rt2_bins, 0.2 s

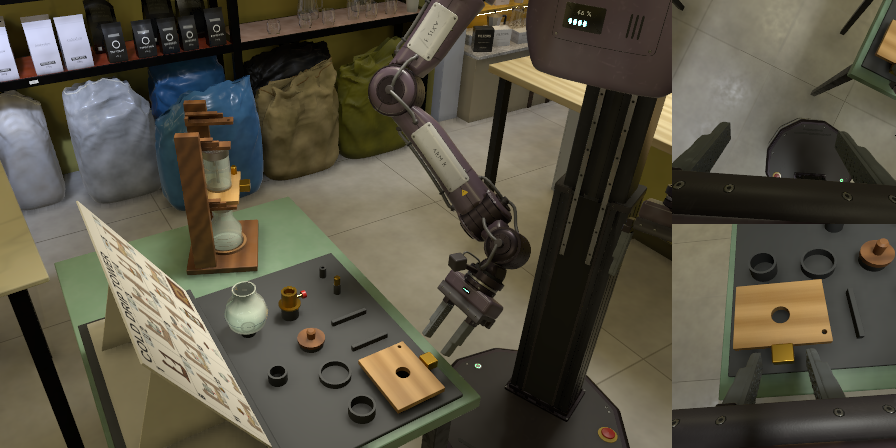R 396 -84 63, 60 -23 -77, -36 -93 0, 45. L 255 200 255, 34 -1 -94, 0 -100 1, 110. Base. Camera 1144 289 866, -64 -53 -56, -63 77 0

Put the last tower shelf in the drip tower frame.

0 130 127 122 128 128 128 150 128 128 128 128 128 128 0 128 128 128
